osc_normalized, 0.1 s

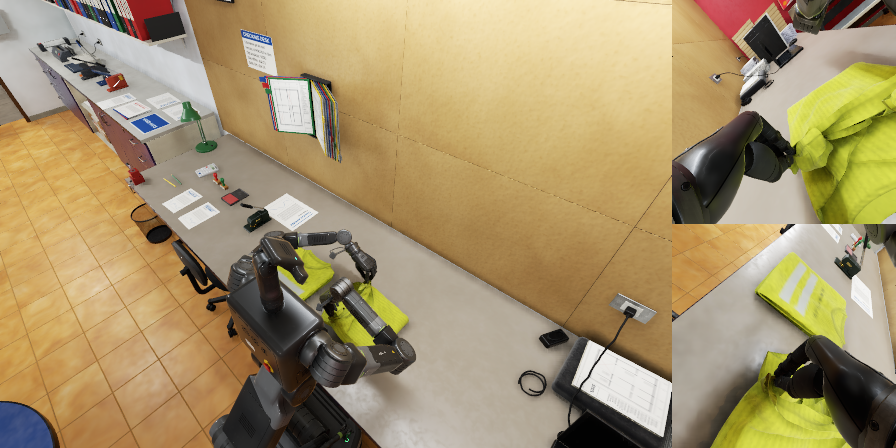R 268 58 95, -1 -20 -98, 4 98 -20, 0, tips 15 42 125, 22 53 126, 6 53 126, -13 47 122, -27 49 109. L 499 58 105, 1 -24 -97, -3 97 -24, 0, tips 15 -39 123, 22 -49 125, 4 -47 125, -12 -47 121, -28 -49 109. Base. Camera -246 -590 1359, 49 55 -68, 71 -70 -6

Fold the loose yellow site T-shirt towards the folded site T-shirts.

[0.007, 0.031, -0.069, -0.025, 0.001, -0.001, 1.00, 0.000, 0.000, 0.000, 0.000, 0.000, 0.000, 0.000, 0.000, 0.000, 0.000, 0.000, 0.000, 0.000, 0.000, 0.000, 0.000, 0.033, -0.082, -0.032, -0.001, 0.000, 1.00, 0.000, 0.000, 0.000, 0.000, 0.000, 0.000, 0.000, 0.000, 0.000, 0.000, 0.000, 0.000, 0.000, 0.000, 0.000, 0.000, 0.000, 0.000]
